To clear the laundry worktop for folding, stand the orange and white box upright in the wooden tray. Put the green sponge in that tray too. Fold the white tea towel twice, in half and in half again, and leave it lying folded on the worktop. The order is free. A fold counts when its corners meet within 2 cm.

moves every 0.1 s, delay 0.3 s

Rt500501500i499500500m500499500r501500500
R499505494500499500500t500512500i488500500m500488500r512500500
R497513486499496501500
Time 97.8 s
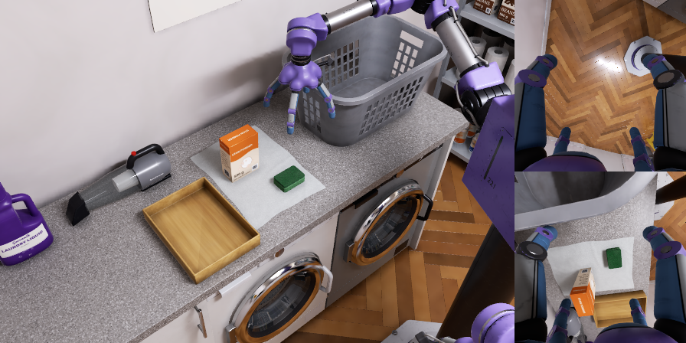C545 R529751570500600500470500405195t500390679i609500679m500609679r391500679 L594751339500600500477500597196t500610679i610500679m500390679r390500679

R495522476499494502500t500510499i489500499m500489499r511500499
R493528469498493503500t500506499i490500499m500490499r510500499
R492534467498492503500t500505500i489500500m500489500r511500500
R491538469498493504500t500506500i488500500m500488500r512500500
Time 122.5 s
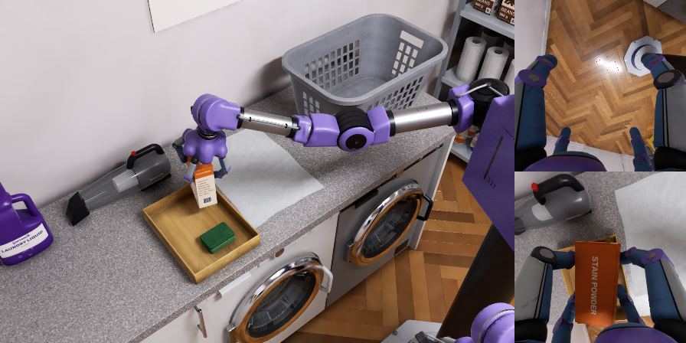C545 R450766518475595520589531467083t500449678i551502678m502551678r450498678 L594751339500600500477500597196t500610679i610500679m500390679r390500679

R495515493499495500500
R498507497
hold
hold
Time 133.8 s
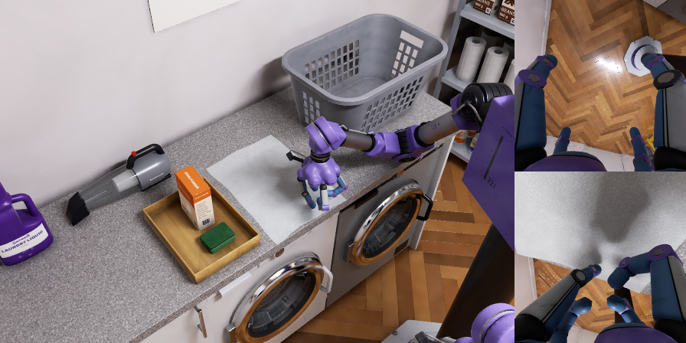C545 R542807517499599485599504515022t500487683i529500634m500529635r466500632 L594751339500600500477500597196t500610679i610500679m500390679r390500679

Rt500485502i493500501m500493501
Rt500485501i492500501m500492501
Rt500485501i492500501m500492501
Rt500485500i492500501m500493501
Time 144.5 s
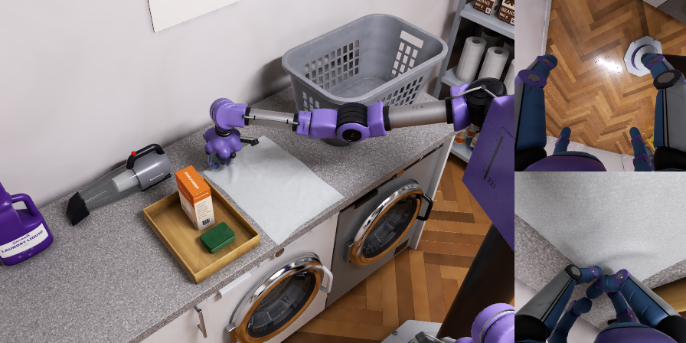C545 R461810570486598517422500437007t500491678i481500647m499517679r466500632 L594751339500600500477500597196t500610679i610500679m500390679r390500679

Rt500499501m501496499
Rm501496499
Rt500498502m501496499
hold
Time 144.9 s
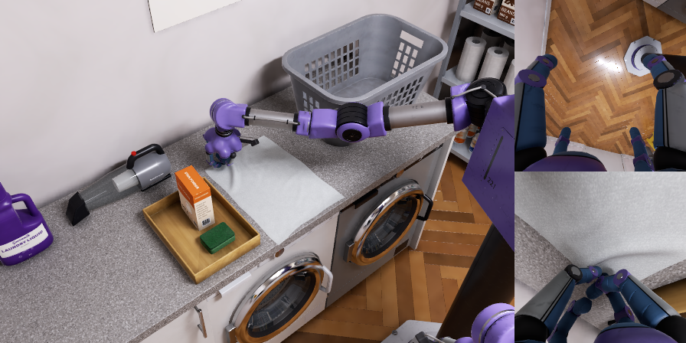C545 R461811570486598517422500437000t500491678i481500647m500509678r466500632 L594751339500600500477500597196t500610679i610500679m500390679r390500679

Rt500497502m500497499
hold
Rt500497501
R500500501t500497500
R500496501
R500491501t500498499
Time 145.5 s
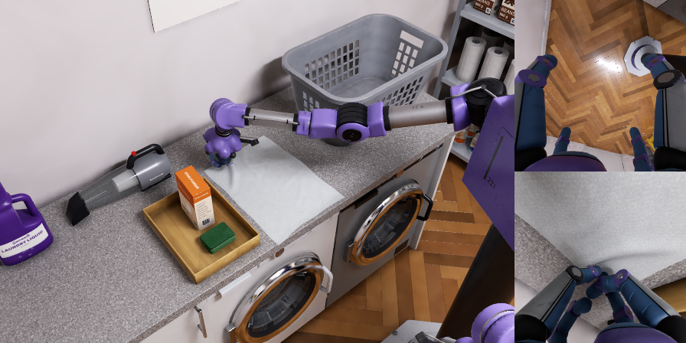C545 R461810570486598517422500437000t500490679i481500647m501508678r466500632 L594751339500600500477500597196t500610679i610500679m500390679r390500679

R500491500t500501499
Rt500502500
Rt500503500
hold
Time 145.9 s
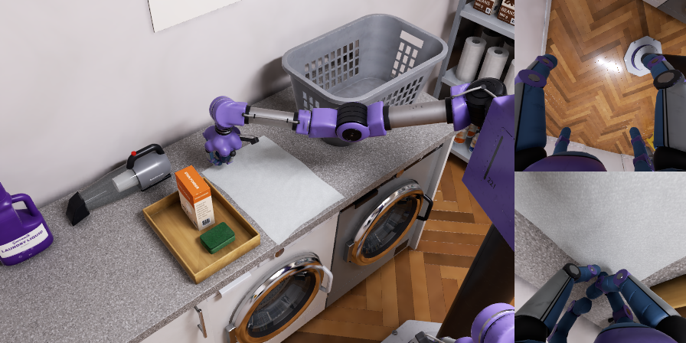C545 R461809570486598517422500437000t500487679i481500647m501506678r466500632 L594751339500600500477500597196t500610679i610500679m500390679r390500679

Rt500491500m500508501
Rt500489500m499508501
Rt500489500m499508501
Rt500488499m499508501
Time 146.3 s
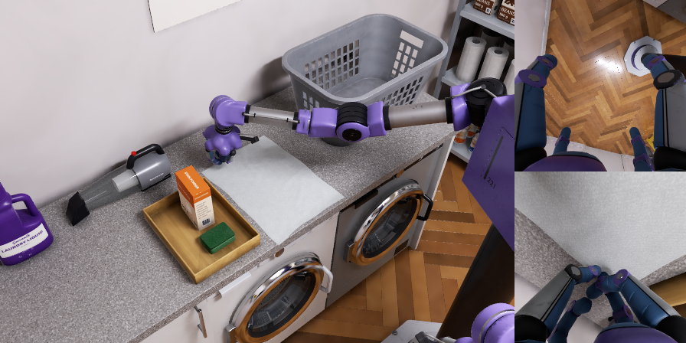C545 R461808570487598517422500437000t500489679i481500647m501506678r466500632 L594751339500600500477500597196t500610679i610500679m500390679r390500679

Rt500487500m500508501
Rt500489500m500508500
Rt500494500m500508500
Rm500508500
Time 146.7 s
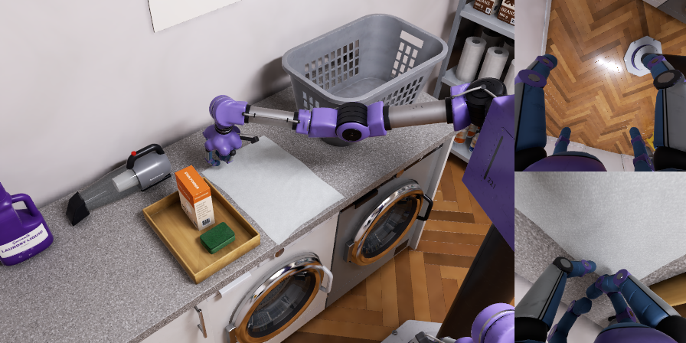C545 R461808570487598517422500437023t500473679i481500647m500516679r466500632 L594751339500600500477500597196t500610679i610500679m500390679r390500679

Rm500508500
Rm500509500
Rm500508500
hold
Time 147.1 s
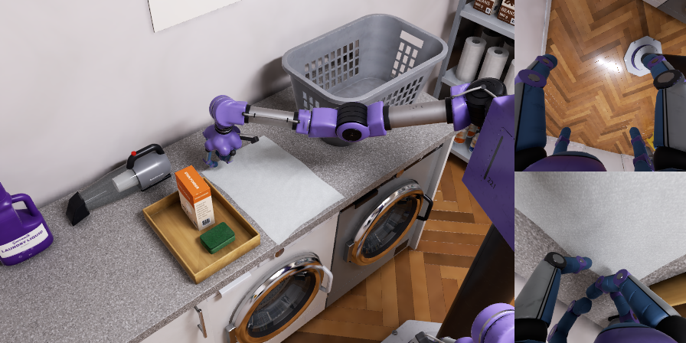C545 R461808570487598517422500437041t500465679i481500647m500526679r466500632 L594751339500600500477500597196t500610679i610500679m500390679r390500679

hold
R499503497
R498506495
R498507496
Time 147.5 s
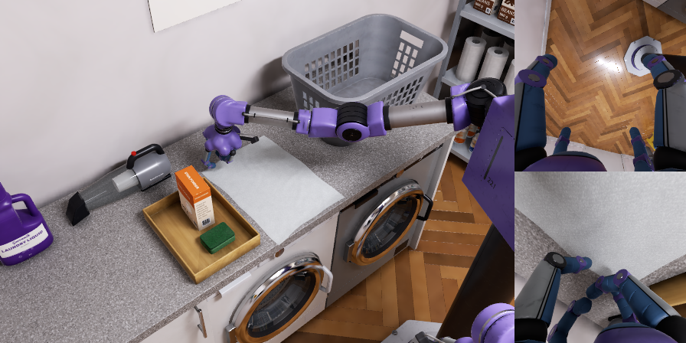C545 R461808570487598517422500437049t500465679i481500647m500534679r466500632 L594751339500600500477500597196t500610679i610500679m500390679r390500679

R499506498
R499503500500500501500
hold
R500500500
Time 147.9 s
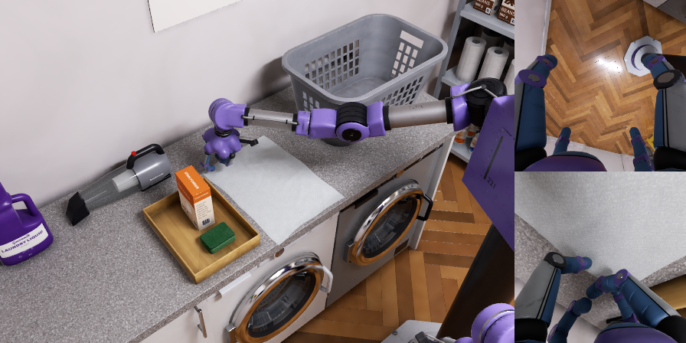C545 R461810569487598517422500437050t500465679i481500647m500535679r466500632 L594751339500600500477500597196t500610679i610500679m500390679r390500679

hold
Rt500511501m500492501
Rt500510503
Rt500510502m500492501
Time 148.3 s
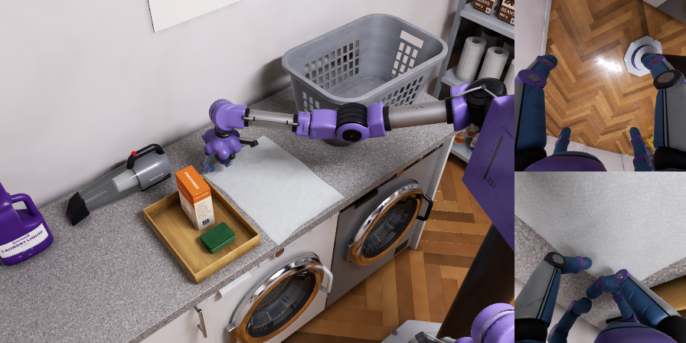C545 R460810569486597517422500437050t500465679i481500647m500535679r466500632 L594751339500600500477500597196t500610679i610500679m500390679r390500679

Rt500511501m500492500
Rt500511500m500492500
R500502500500500500500t500512499m500492500
Rt500512498m500492499
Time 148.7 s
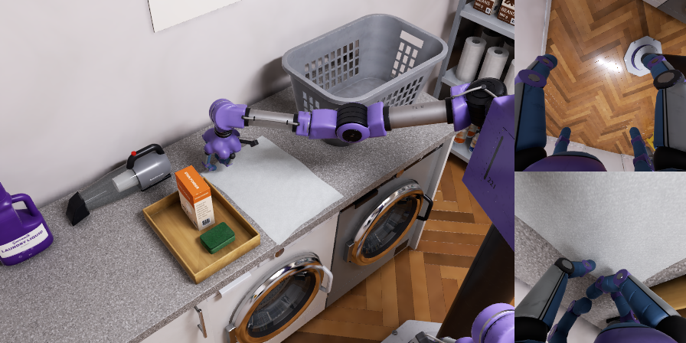C545 R460810569486597518422500437032t500476681i481500647m500527680r466500632 L594751339500600500477500597196t500610679i610500679m500390679r390500679

Rt500515496m500492499
R500502499t500515494m500492499
Rt500506495m500492499
Rt500496499m501492499
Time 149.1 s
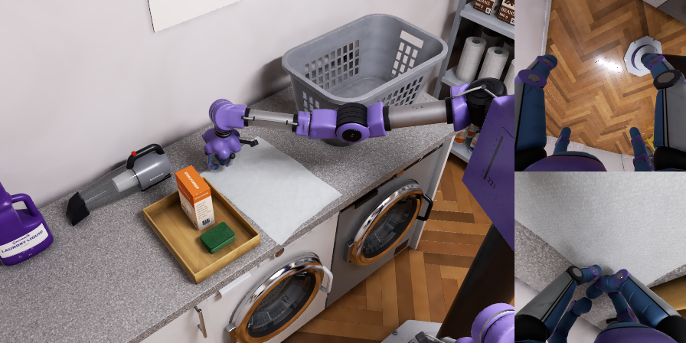C545 R460810569486597518422500437007t500491680i481500647m500518680r466500632 L594751339500600500477500597196t500610679i610500679m500390679r390500679

Rt500494500m502492498
Rt500495501m502490496
Rm502492496
Rm502495496
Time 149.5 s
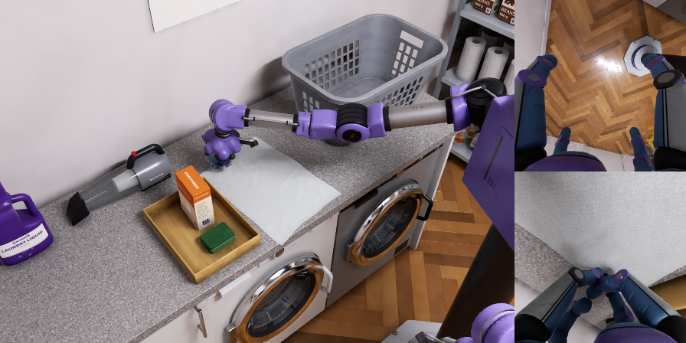C545 R460810568486597518422500437000t500494678i481500647m499511680r466500632 L594751339500600500477500597196t500610679i610500679m500390679r390500679

Rm500501499
Rm500503500
hold
hold
hold
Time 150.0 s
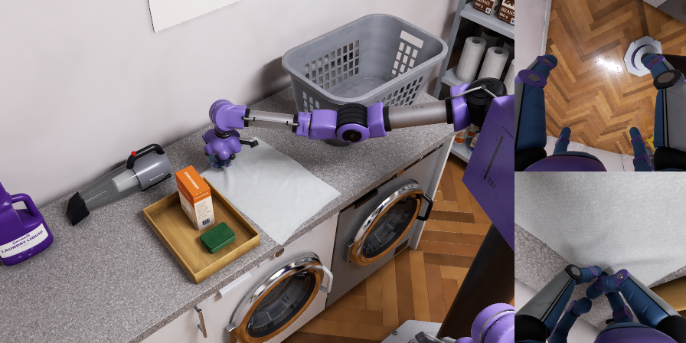C545 R460811568486597518422500437000t500490679i481500647m501507678r466500632 L594751339500600500477500597196t500610679i610500679m500390679r390500679

R502492496500500499500
R504483491501500498500t500499501
R507477487501500497500
R509477486501501496500t500501500
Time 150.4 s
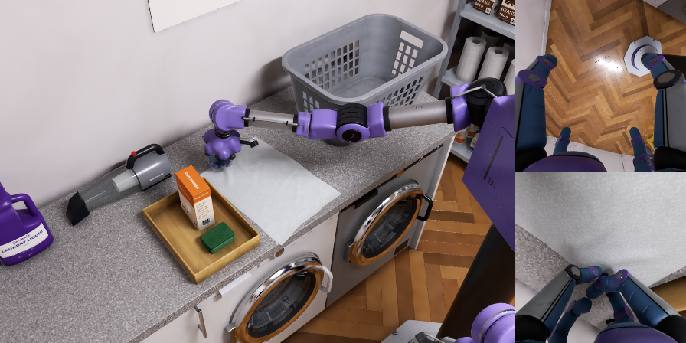C545 R461810568486597518422500437000t500490679i481500647m500509678r466500632 L594751339500600500477500597196t500610679i610500679m500390679r390500679

R509481489501501496500t500501499
R508486491
R505493496500500498500
R502498499
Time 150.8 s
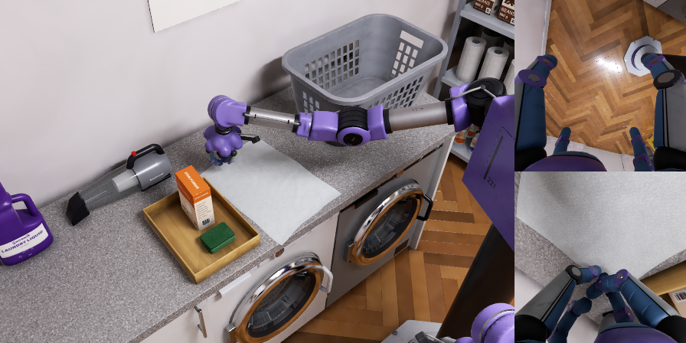C545 R464801563490598519422504438000t500490679i481500647m500509678r466500632 L594751339500600500477500597196t500610679i610500679m500390679r390500679

hold
hold
R509500498500497498500
R518500495500493496500
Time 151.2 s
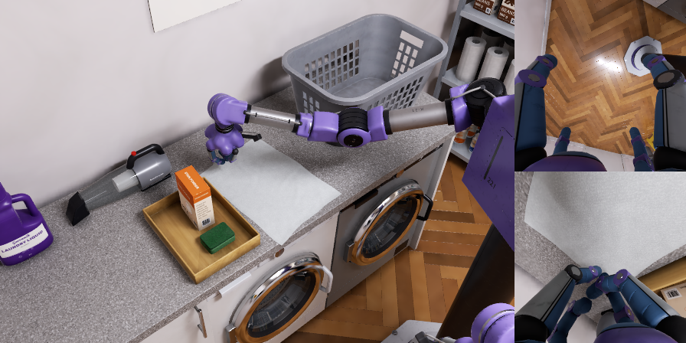C545 R466799562492598520422506438000t500490679i481500647m500509678r466500632 L594751339500600500477500597196t500610679i610500679m500390679r390500679

R525501493500490495500
R528500493501488495500
R530501492501486495500
R531501491501485495500
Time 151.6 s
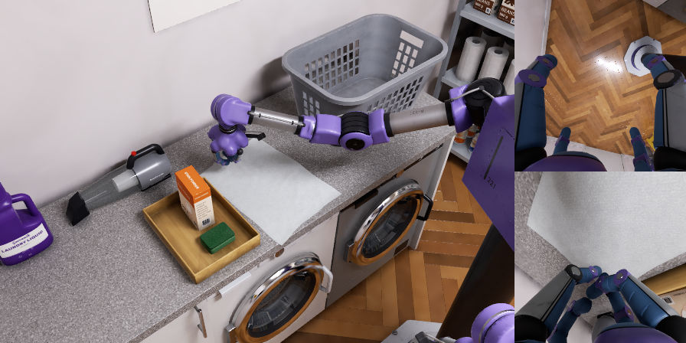C545 R470798560494598519426509433000t500490679i481500647m501509678r466500632 L594751339500600500477500597196t500610679i610500679m500390679r390500679

R530502492501485496500
R528503492501485497500
R526503493502485497500
R524503493502485497500
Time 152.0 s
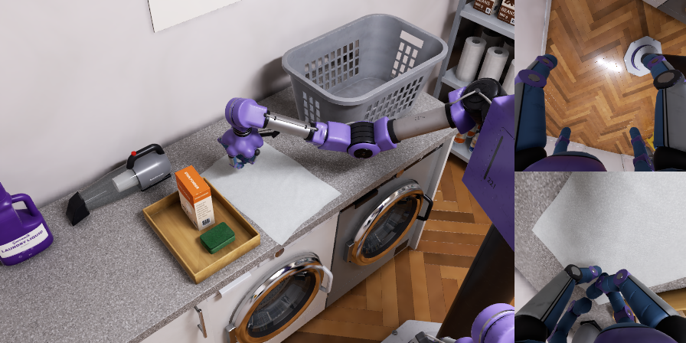C545 R483799557496598520442514420000t500490679i481500647m501509678r466500632 L594751339500600500477500597196t500610679i610500679m500390679r390500679

R522503494501485497500
R520504495501485497500
R518504495501485497500
R516504495502485497500
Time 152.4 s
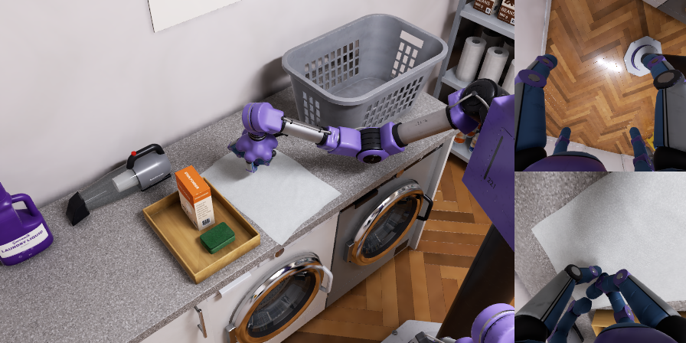C545 R493799554494597522459518411000t500490679i481500647m501509678r466500632 L594751339500600500477500597196t500610679i610500679m500390679r390500679

R514505496502485497500
R512506496501485497500
R509506497501485497500
R507506498502485497500
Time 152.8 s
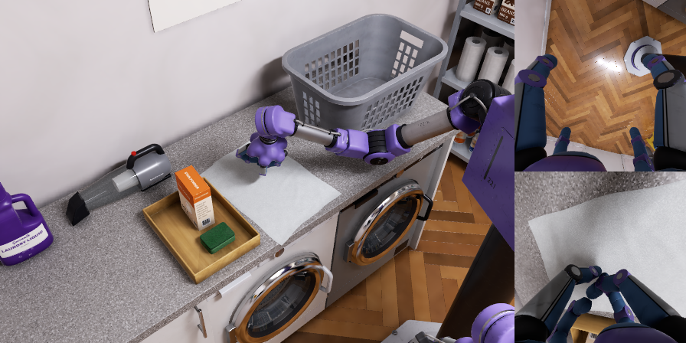C545 R501801552492597523483522404000t500490679i481500647m501509678r466500632 L594751339500600500477500597196t500610679i610500679m500390679r390500679

R504509499501486496500
R503514499501487495500
R501517500500490496500
R500516499499494497500
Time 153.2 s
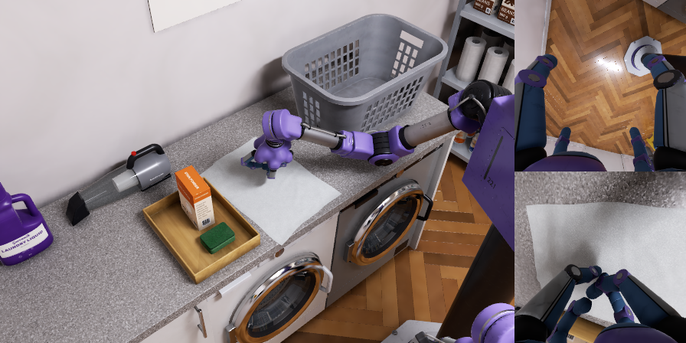C545 R505804551490597523506524403000t500490679i481500647m501509678r466500632 L594751339500600500477500597196t500610679i610500679m500390679r390500679

R499509500
R499504500
hold
Rm499501501
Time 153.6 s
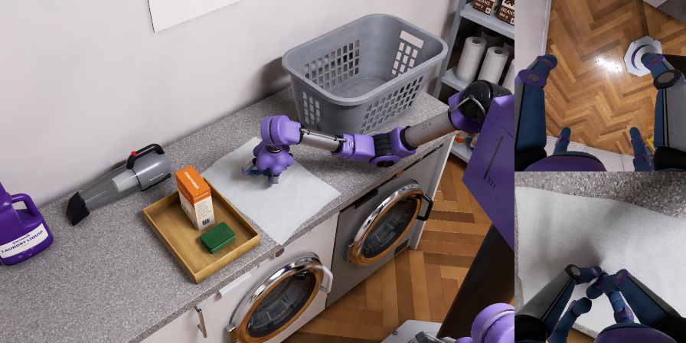C545 R505810550493597522519523405000t500490679i481500647m501509678r466500632 L594751339500600500477500597196t500610679i610500679m500390679r390500679

hold
hold
R500501500
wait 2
R507501504
R513501508501500500500
R517501510501501500500
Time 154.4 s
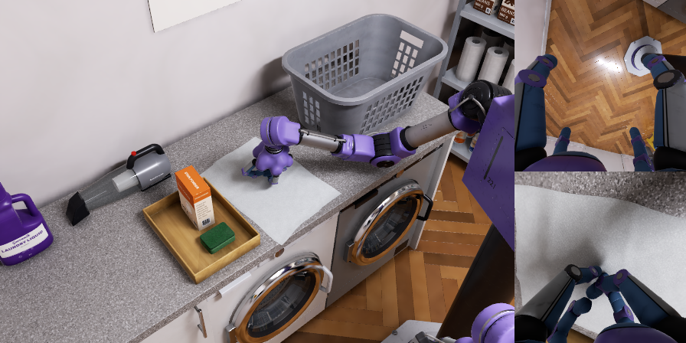C545 R505810550493597522519523405000t500490679i481500647m500509678r466500632 L594751339500600500477500597196t500610679i610500679m500390679r390500679

R516501509
R515501509501501500500
R514501509
R508501505
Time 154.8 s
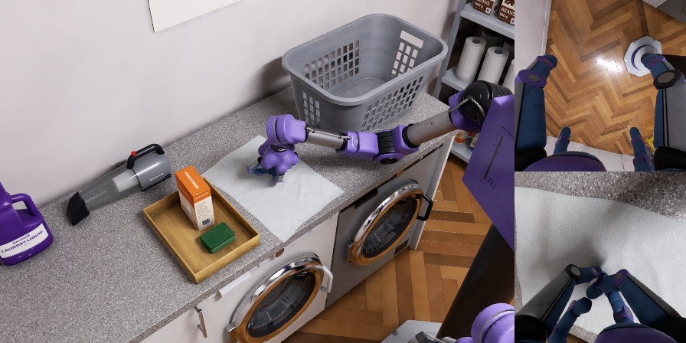C545 R510810553493597523518524405000t500490679i481500647m499509678r466500632 L594751339500600500477500597196t500610679i610500679m500390679r390500679

R503501502
hold
hold
R501495497503497501500
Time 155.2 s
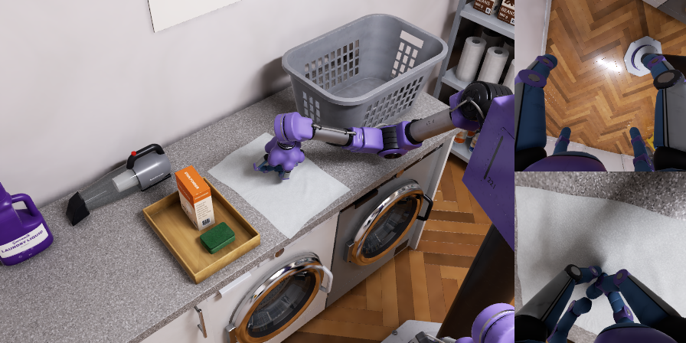C545 R515810556493597524518525405000t500490679i481500647m499508678r466500632 L594751339500600500477500597196t500610679i610500679m500390679r390500679

R501489493505493503500
R499482486507489504500
R496479479508487505500
R492479467506484505500
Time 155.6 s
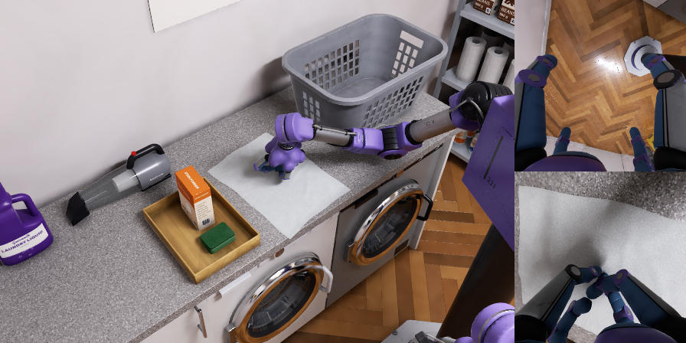C545 R515809555491596526520527406000t500490679i481500647m500510679r466500632 L594751339500600500477500597196t500610679i610500679m500390679r390500679

R490481459504483505500
R492485454502482505500
R497489452500482506500
R503494454498483508500
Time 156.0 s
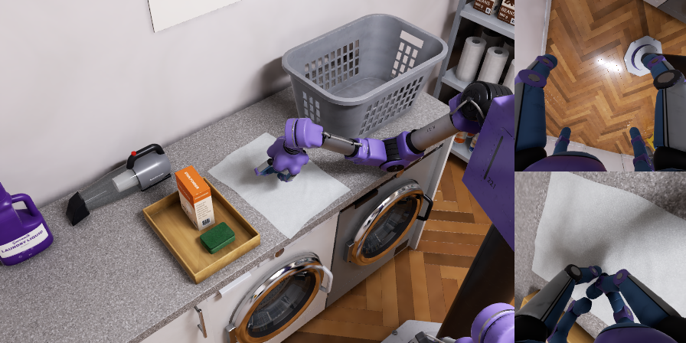C545 R513801545478593531537537415000t500490679i481500647m500510679r466500632 L594751339500600500477500597196t500610679i610500679m500390679r390500679

R508498457498483509500
R510500461497483509500
R511501463497484510500
R512503466496484510500
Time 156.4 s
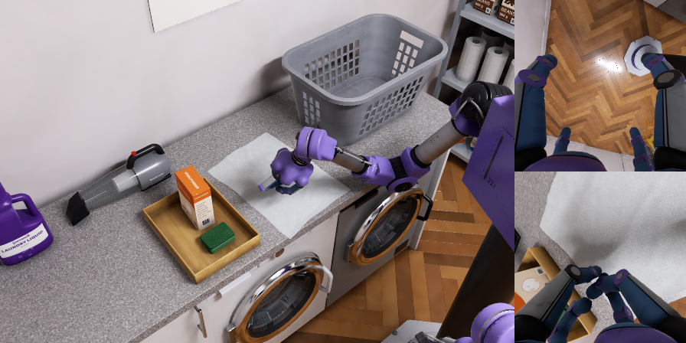C545 R511796525462590523553541426000t500490679i481500647m500510679r466500632 L594751339500600500477500597196t500610679i610500679m500390679r390500679

R512504467496484510500
R512506468497484510500
R512507469497484511500
R511509471498485512500
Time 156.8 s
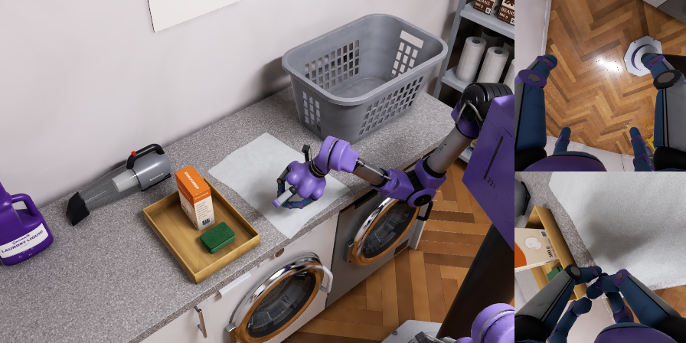C545 R516797509446584508563547438000t500490679i481500647m500510679r466500632 L594751339500600500477500597196t500610679i610500679m500390679r390500679

R510512474499486513500
R508517479501488513500
R506519486503490512500
R504518492504494510500
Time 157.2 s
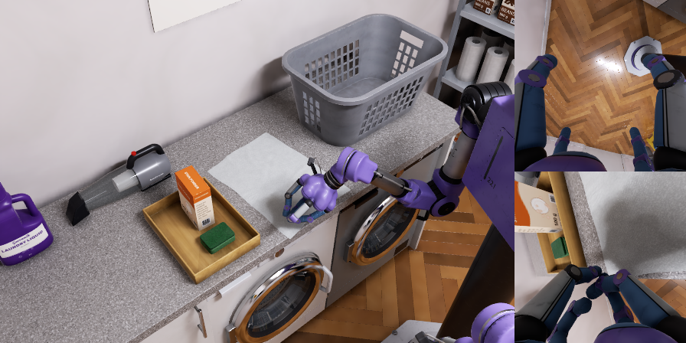C545 R520800496433574493567556451000t500490679i481500647m500510679r466500632 L594751339500600500477500597196t500610679i610500679m500390679r390500679

R503514497504497507500
R501508499
hold
R500501500
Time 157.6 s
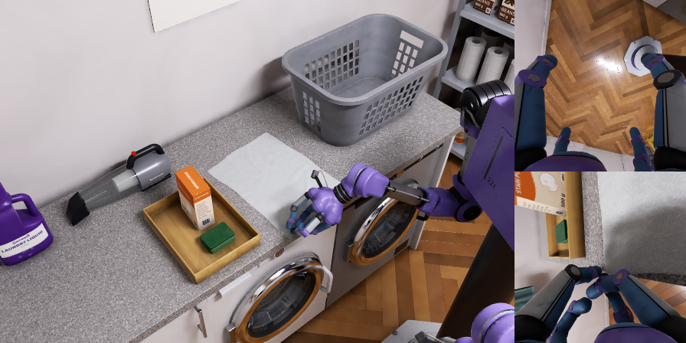C545 R522806490424564487563568462000t500490679i481500647m500510679r466500632 L594751339500600500477500597196t500610679i610500679m500390679r390500679

hold
Rm500508501
hold
Rm500508501
